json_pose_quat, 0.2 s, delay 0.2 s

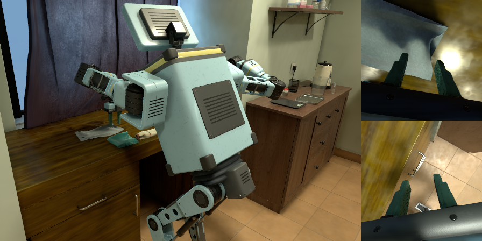R 242 -631 932, 17 -20 -97, -76 -65 0, 40. L 561 41 801, 0 5 -100, 1 -100 -5, 45. Base. Camera -730 878 1399, 64 -68 -36, -72 -69 4
{"right": {"position": [0.242, -0.631, 0.932], "rotation": [0.055, 0.901, -0.414, 0.120], "gripper": 0.040}, "left": {"position": [0.561, 0.041, 0.801], "rotation": [0.026, -1.000, -0.004, 0.002], "gripper": 0.045}, "base": [0.000, 0.000, 0.000]}

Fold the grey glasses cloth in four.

{"right": {"position": [0.242, -0.632, 0.932]}, "left": {"position": [0.553, 0.036, 0.789], "rotation": [0.027, -1.000, -0.004, 0.001]}}
